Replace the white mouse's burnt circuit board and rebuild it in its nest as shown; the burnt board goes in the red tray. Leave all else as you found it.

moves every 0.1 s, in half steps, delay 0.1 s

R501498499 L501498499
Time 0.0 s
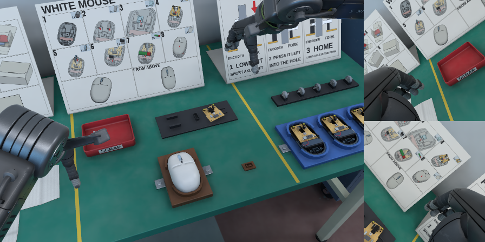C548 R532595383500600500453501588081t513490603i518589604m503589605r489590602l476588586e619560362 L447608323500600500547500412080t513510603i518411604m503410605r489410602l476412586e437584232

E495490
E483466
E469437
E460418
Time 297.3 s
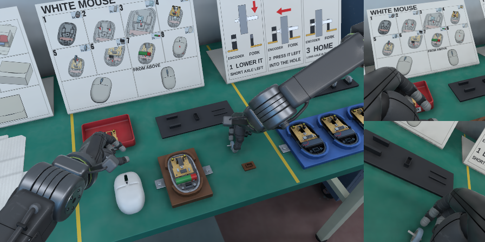C548 R530644360484597480493519598019t513517604i513562605m505536562r491534555l482533550e606567364 L467621336549580534538514409005t513473604i513447606m505464563r492467555l482468550e437582227

R501504498
R501504498
hold
R503498499
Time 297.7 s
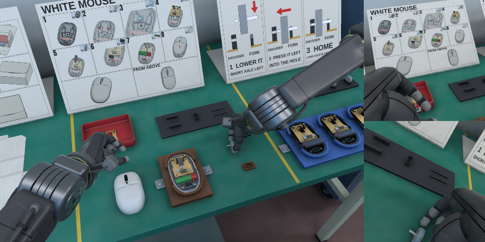C548 R530645360484597480493519598019t513517604i513562605m505536562r491534555l482533550e605568365 L467621336549580534538514409005t513473604i513447606m505464563r492467555l482468550e437582227

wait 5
Rt500502500i500497500
Rt500504500i500495500
hold
Rt500503500i500495500
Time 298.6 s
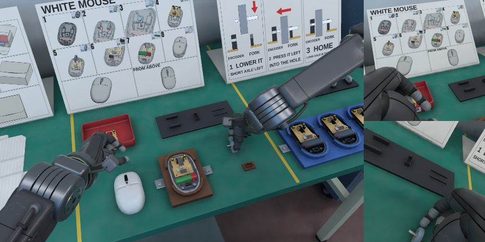C548 R530644360484597480493519598017t513519604i513560605m505536562r491534555l482533550e606567365 L467621336549580534538514409005t513473604i513447606m505464563r492467555l482468550e437582227

Rt500503500i500495500
Rt500503500i500495500
Rt500501500
Rt500503499i500495498m500500499
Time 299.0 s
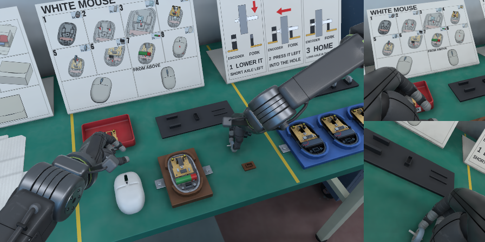C548 R530644360484597480493519598011t513522604i513555606m505536562r491534555l482533550e606567365 L467621336549580534538514409005t513473604i513447606m505464563r492467555l482468550e437582227

Rt500507498i501493497m500500497r500500498l500500498
Ri501494498
Rt500508499i501494499m500500497r500500497
Rm500500497l501500498
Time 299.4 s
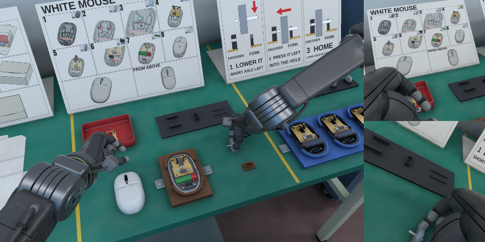C548 R530644360484597480493519598011t513522604i513553605m505536560r491534554l482533548e606567365 L467621336549580534538514409005t513473604i513447606m505464563r492467555l482468550e437582227

Rt501507499r500500498
Ri501493498m500500497r500500498l500500498
hold
Rm500500498r500500498l500501498
